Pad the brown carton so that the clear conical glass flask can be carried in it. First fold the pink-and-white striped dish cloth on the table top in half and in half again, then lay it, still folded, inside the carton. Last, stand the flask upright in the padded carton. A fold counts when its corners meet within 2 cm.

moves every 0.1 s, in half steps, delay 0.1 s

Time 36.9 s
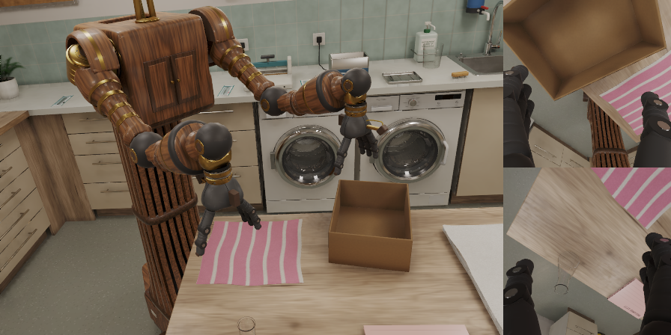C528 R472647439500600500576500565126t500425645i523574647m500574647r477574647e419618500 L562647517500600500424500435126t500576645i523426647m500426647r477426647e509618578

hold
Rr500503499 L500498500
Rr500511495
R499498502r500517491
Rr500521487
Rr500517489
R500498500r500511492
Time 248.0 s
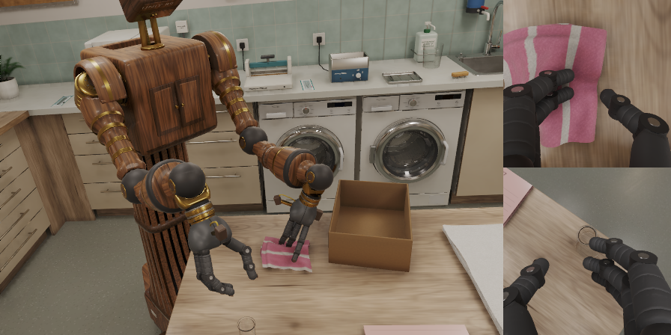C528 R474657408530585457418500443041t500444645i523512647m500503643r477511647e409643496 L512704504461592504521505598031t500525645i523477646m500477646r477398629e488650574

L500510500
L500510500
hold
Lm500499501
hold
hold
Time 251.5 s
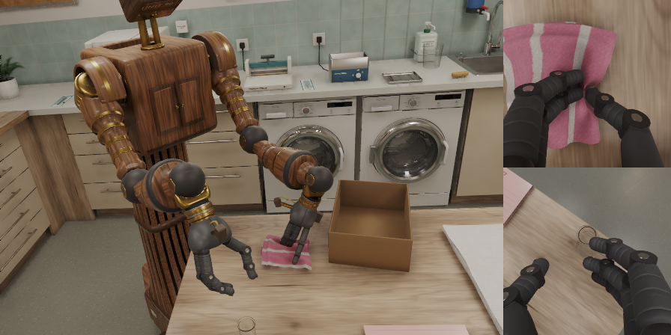C528 R474656408530585457418500443041t500444645i523512647m500503643r477511647e409643496 L512705504461592506521503598001t500507644i523487647m500489646r477397628e489649573

Lt500497498
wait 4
L500498500
L500492500
L499478495503500502500
L497464489509500505500
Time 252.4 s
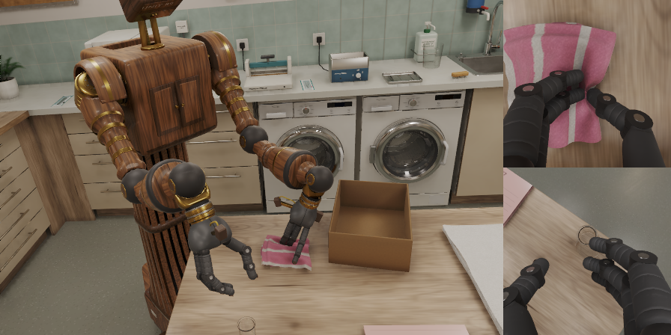C528 R474657408530585457418500443041t500444645i523512647m500503643r477511647e409643496 L512703503460592507521502598000t500508644i523487647m500490646r477397628e489648572

L496456486510500506500
L496454486510500506500
L495458488509500505500
L496468491507500504500
L498484496505500503500
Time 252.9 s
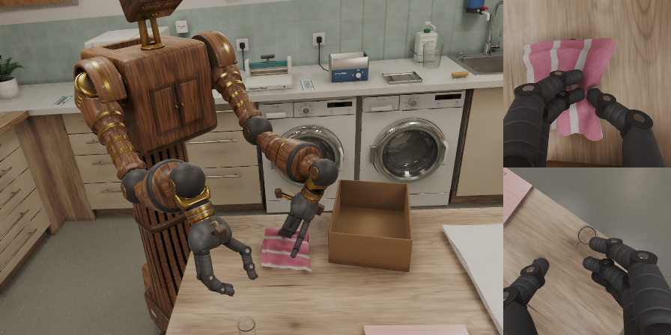C528 R474657408530585457418500443041t500444645i523512647m500503643r477511647e409643496 L511692500456589515521494598000t500508644i523487647m500490646r477397628e493636566

L501494498
hold
hold
hold
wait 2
L499482495502500501500
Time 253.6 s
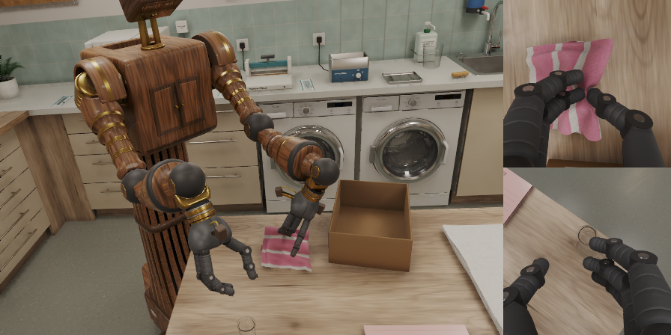C528 R474657408530585457418500443041t500444645i523512647m500503643r477511647e409643496 L511692500455588516521493598000t500508644i523487647m500490646r477397628e494635565

L497466485504500500500
L496458479
L496456479503500499500
L497454482
L498454480498500499500
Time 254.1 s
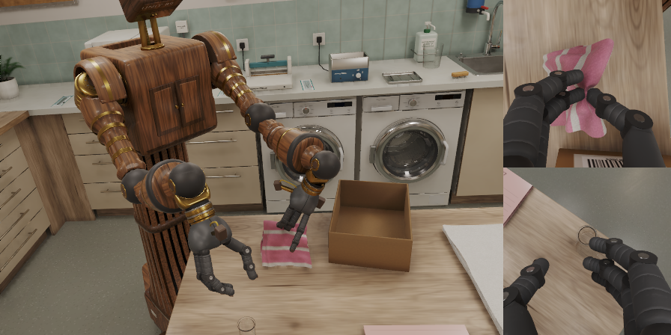C528 R474657408530585457418500443041t500444645i523512647m500503643r477511647e409643496 L510681494456588518521490597000t500508644i523487647m500490646r477397628e496622560

L498456480497500498500
L496456479495500497500
L494458478495500497500
L496460479495500497500
L498464480495500497500
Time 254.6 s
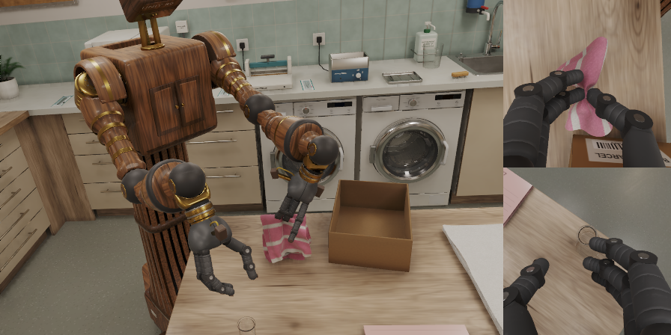C528 R474657408530585457418500443041t500444645i523512647m500503643r477511647e409643496 L509669488458590514521494598000t500508644i523487647m500490646r477397628e496615557

L497472485494500499500
L500484493
L500496500500500500500
L500500500
hold
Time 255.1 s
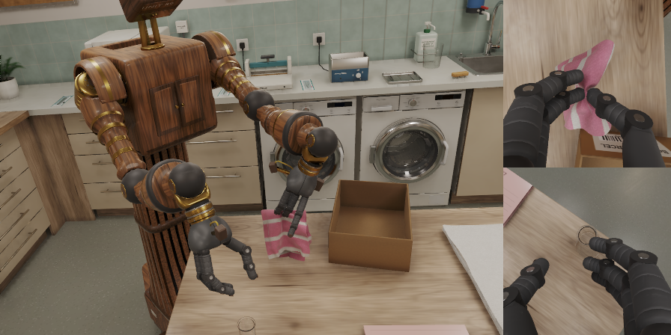C528 R474657408530585457418500443041t500444645i523512647m500503643r477511647e409643496 L509665486459590512521496598000t500508644i523487647m500490646r477397628e496612556

hold
hold
hold
hold
hold
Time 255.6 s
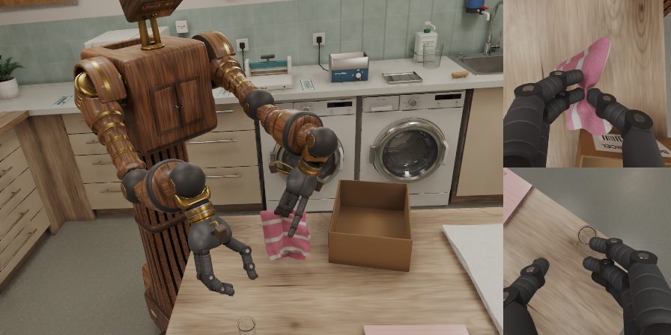C528 R474657408530585457418500443041t500444645i523512647m500503643r477511647e409643496 L509665486459590512521496598000t500508644i523487647m500490646r477397628e496612556

hold
hold
hold
hold
hold
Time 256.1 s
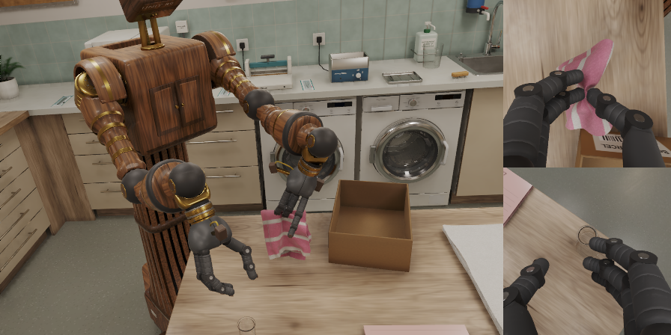C528 R474657408530585457418500443041t500444645i523512647m500503643r477511647e409643496 L509665486459590512521496598000t500508644i523487647m500490646r477397628e496612556

hold
hold
hold
hold
hold
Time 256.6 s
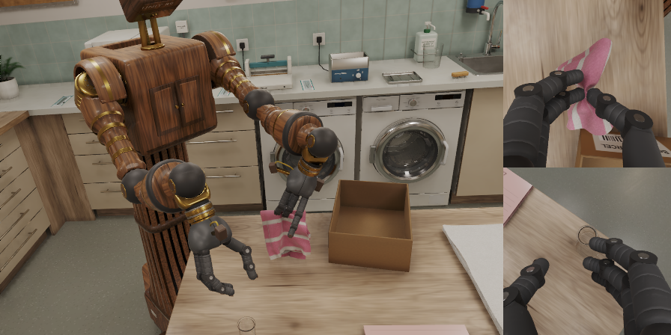C528 R474657408530585457418500443041t500444645i523512647m500503643r477511647e409643496 L509665486459590512521496598000t500508644i523487647m500490646r477397628e496612556

hold
hold
hold
hold
hold
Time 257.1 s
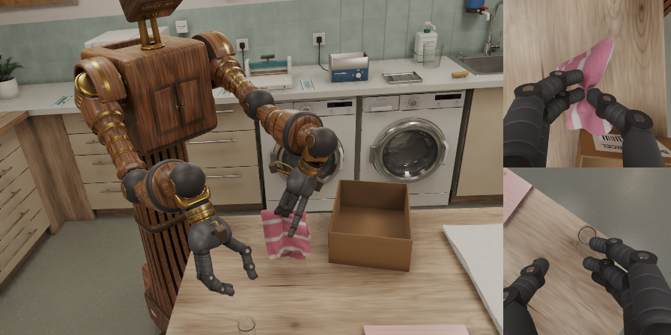C528 R474657408530585457418500443041t500444645i523512647m500503643r477511647e409643496 L509665486459590512521496598000t500508644i523487647m500490646r477397628e496612556

hold
hold
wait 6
L500500500494500506500
L499500497486500512500
L499502497475500518500
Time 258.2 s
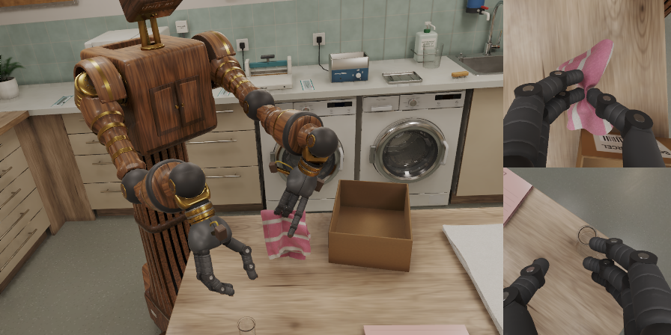C528 R474657408530585457418500443041t500444645i523512647m500503643r477511647e409643496 L509665486457590511521498598000t500508644i523487647m500490646r477397628e496613557

L499504497465498519500
L501504503464498514500
L501502510464498509500
L498502515462498505500
L500502528461496503500
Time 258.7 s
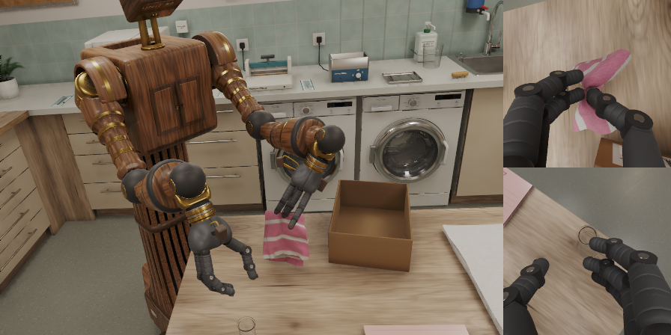C528 R474657408530585457418500443041t500444645i523512647m500503643r477511647e409643496 L509666486445581481518534592000t500508644i523487647m500490646r477397628e494640568

L503500539462494501500
L505500554464494498500
L507500574468492495500
L510500589476492493500
L513500596487494495500
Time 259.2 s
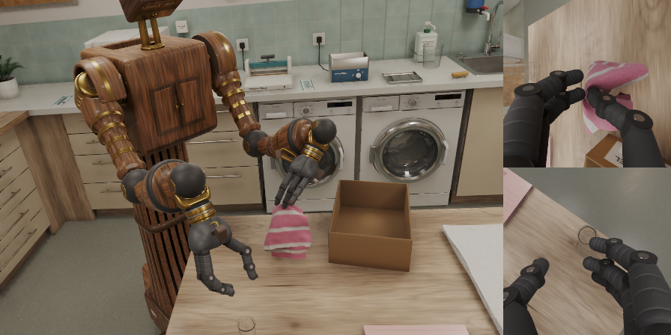C528 R474657408530585457418500443041t500444645i523512647m500503643r477511647e409643496 L510666498449572453514561578000t500508644i523487647m500490646r477397628e490660585

L518500599497498498500
L521500598501500498500
L523500599502500497500
L523500599
L521498598503500499500
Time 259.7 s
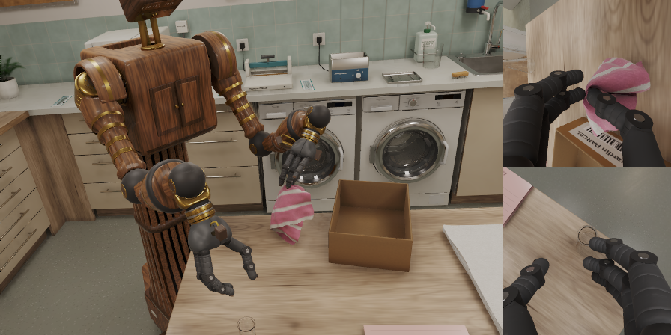C528 R474657408530585457418500443041t500444645i523512647m500503643r477511647e409643496 L515666525454572448515564575000t500508644i523487647m500490646r477397628e496670612

L520500600504498498500
L519504597504498498500
L519510590505500499500
L518520583508502498500
L515536569513502498500
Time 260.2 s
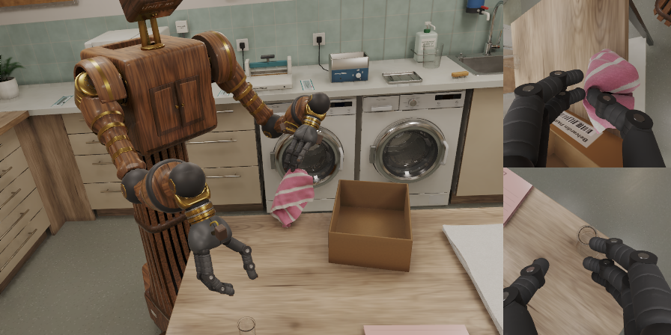C528 R474656408530585457418500443041t500444645i523512647m500503643r477511647e409643496 L521668554457575450516561578000t500508644i523487647m500490646r477397628e511664652

L512550551514500496500
L505562524513500498500
L500566504511500497500
L498554496508500498500
L498538496505500499500
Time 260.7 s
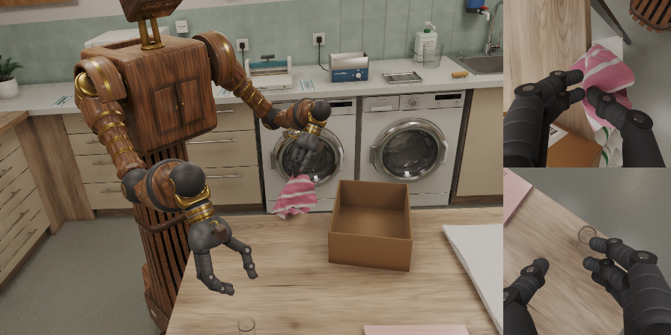C528 R474657408530585457418500443041t500444645i523512647m500503643r477511647e409643496 L523684563458581459517552584000t500508644i523487647m500490646r477397628e506666656

L500518500
hold
L500498500
hold
hold
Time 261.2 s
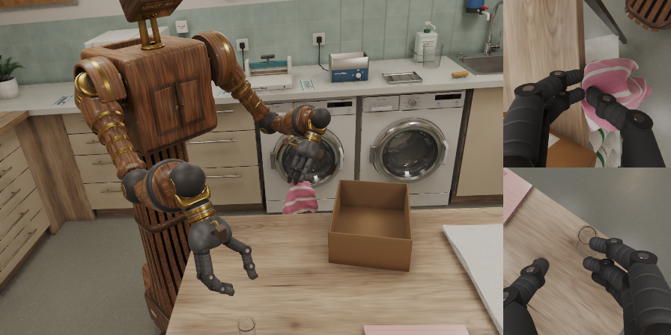C528 R474656408530585457418500443041t500444645i523512647m500503643r477511647e409643496 L523687563459582460518550585000t500508644i523487647m500490646r477397628e504667655

hold
hold
hold
hold
hold
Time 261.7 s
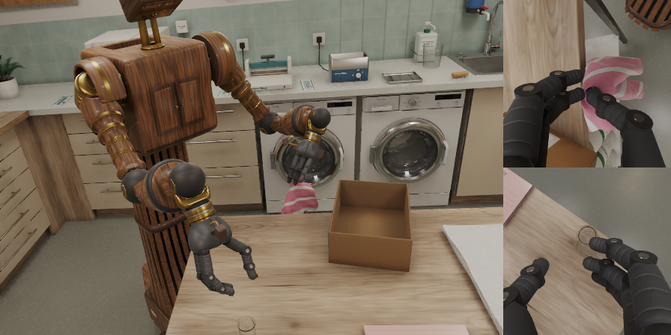C528 R474656408530585457418500443041t500444645i523512647m500503643r477511647e409643496 L523687563459582460518550585000t500508644i523487647m500490646r477397628e504667655

L497518489505496496500
L493536480510492492500
L491544472511490490500
L491542464509490489500
L489532456507492492500
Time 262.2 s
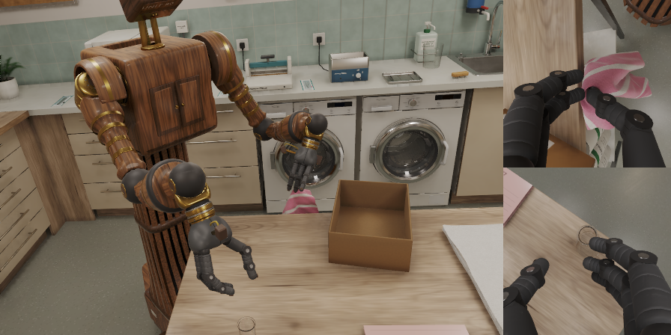C528 R474657408530585457418500443041t500444645i523512647m500503643r477511647e409643496 L522695558466586463515544589000t500508644i523487647m500490646r477397628e494674644

L490522450505494496500
L489512447501496498500
L488508446
L487504443497498501500
L487504443499498502500
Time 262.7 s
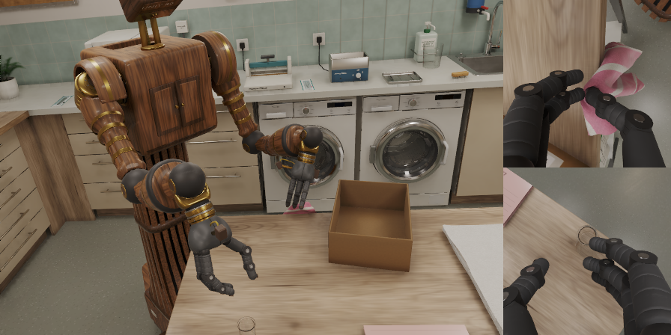C528 R474657408530585457418500443041t500444645i523512647m500503643r477511647e409643496 L519700543469588464512541590000t500508644i523487647m500490646r477397628e485678626

L489502445501500503500
L489502445501500505500
L489502445503502506500
L489502445506504506500
L489500445511504504500
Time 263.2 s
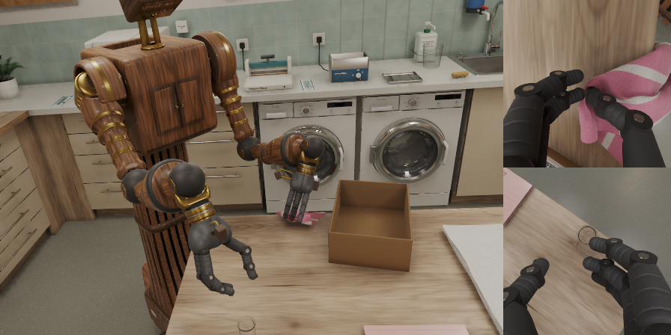C528 R474657408530585457418500443041t500444645i523512647m500503643r477511647e409643496 L516701527465587466511540591000t500508644i523487647m500490646r477397628e482674608

L487500443518504506500
L488500442523506504500
L490500443527506502500
L489500445527504502500
L489502447526502499500
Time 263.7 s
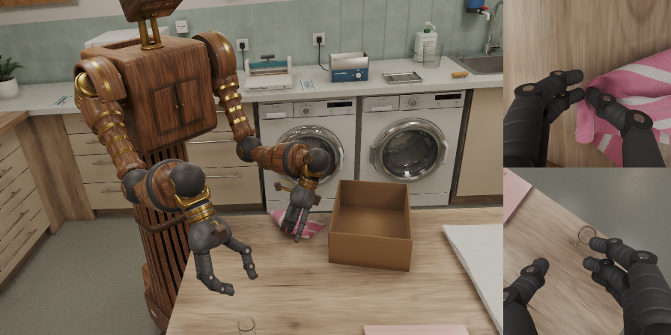C528 R474657408530585457418500443041t500444645i523512647m500503643r477511647e409643496 L513702513460590484514524596000t500508644i523487647m500490646r477397628e484665589

L491500448527502497500
L489500452524502498500
L490500462520500498500
L494500475515500497500
L497500489
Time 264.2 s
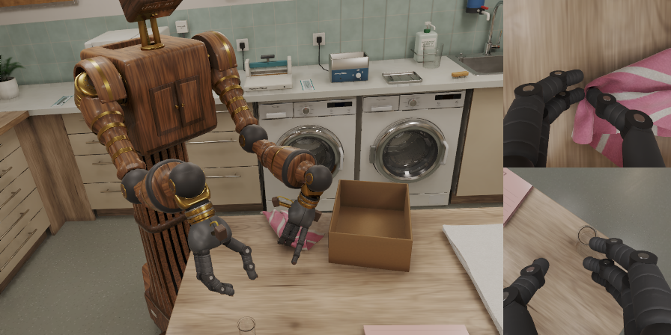C528 R474657408530585457418500443041t500444645i523512647m500503643r477511647e409643496 L510703500460591507516499599000t500508644i523487647m500491646r477397628e489646570

L499500497
hold
hold
L499492502490498501500
L501482503479498504500
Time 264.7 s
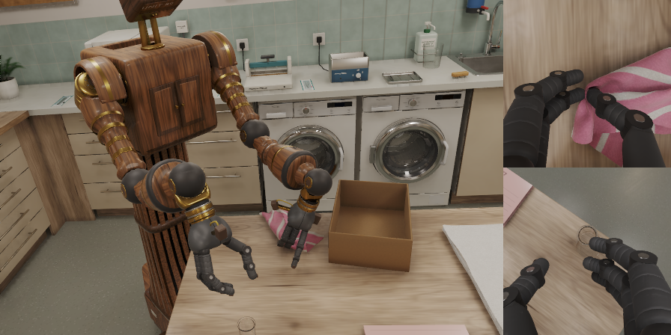C528 R474656408530585457418500443041t500444645i523512647m500503643r477511647e409643496 L509703499461591510516496599000t500508644i523487647m500491646r477397628e490642568

L500474507471500506500
L499466509461500507500
L498456511455498506500
L499446509450498506500
L499438506450498506500
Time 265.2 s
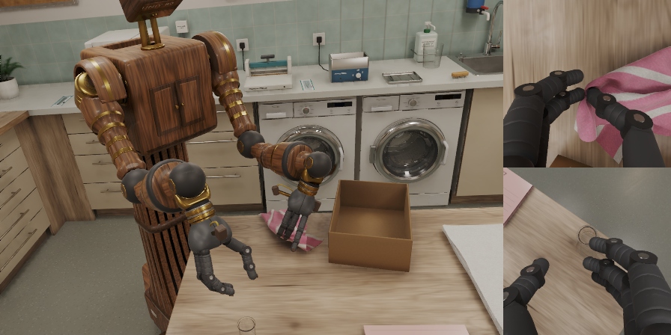C528 R474657408530585457418500443041t500444645i523512647m500503643r477511647e409643496 L509693500457587476514533593000t500508644i523487647m500491646r477397628e484660583

L500432504452498507500
L501428503458500505500
L500428500465500505500
L500426496475500504500
L499426495482500503500
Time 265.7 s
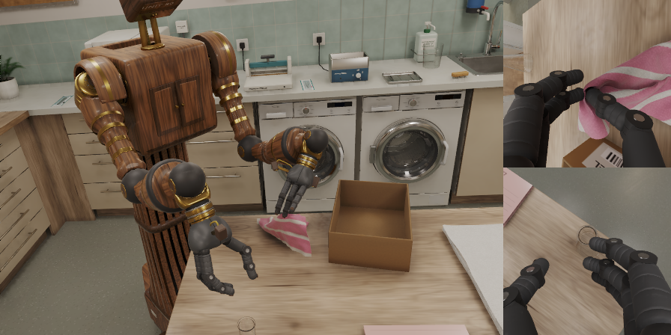C528 R474656408530585457418500443041t500444645i523512647m500503643r477511647e409643496 L509675500454570446511565575000t500508644i523487647m500491646r477397628e485666592

L500424493485500503500
L500426493487500502500
L501426494490500501500
L500428496492500502500
L499430495492500502500
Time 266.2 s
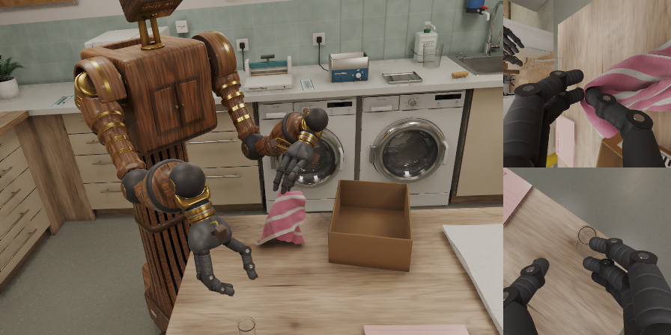C528 R474657408530585457418500443041t500444645i523512647m500503643r477511647e409643496 L509652498453561436510575565000t500508644i523487647m500491646r477397628e490662589

L499434495490500501500
L499434497490500501500
L499436497493498500500
L499436497493498500500
L499438497493500500500
